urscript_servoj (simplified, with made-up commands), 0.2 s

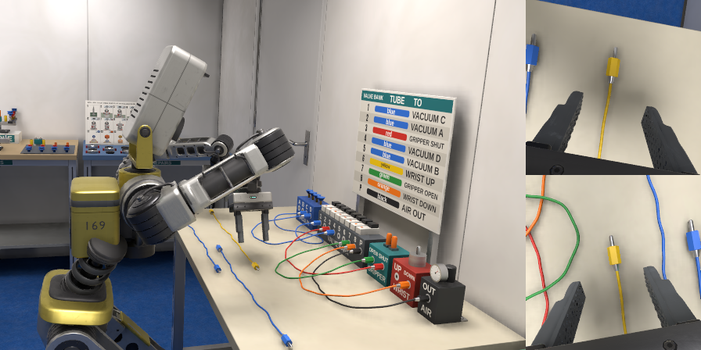R joints 122 5 -106 102 -62 94 -4, 339 -31 76, 2 -37 -93, -100 -4 -1, 60. L joints 124 82 -111 120 -98 110 -61, 343 431 73, 2 36 -93, 100 -6 0, 60. Torso joints 240. Base. Camera -87 -1348 521, 31 93 -19, 95 -31 6
right: servoj([2.1267, 0.0908, -1.8568, 1.7857, -1.0904, 1.6473, -0.0774])
right: rq_move(116)
left: servoj([2.1682, 1.4354, -1.9416, 2.0968, -1.7144, 1.9233, -1.0572])
left: rq_move(116)
set_torso([0.240])
set_base([0.000, 0.000, 0.0000])

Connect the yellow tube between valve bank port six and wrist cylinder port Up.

right: servoj([2.1133, 0.0805, -1.8649, 1.7870, -1.0787, 1.6303, -0.0278])
left: servoj([2.1541, 1.4606, -1.9478, 2.0917, -1.7357, 1.9286, -1.0438])
